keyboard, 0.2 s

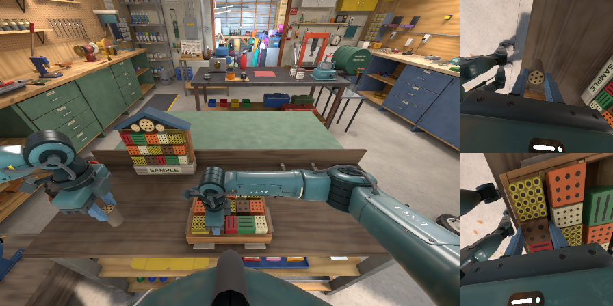R -42 512 257, 0 100 2, 0 -2 100, 47. L -336 399 238, 0 100 1, -4 -1 100, 33. Base. Head 0 40. Camera 588, 0 64 77, 100 0 0

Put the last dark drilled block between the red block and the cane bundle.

R> f5 w1 x10 L> x33
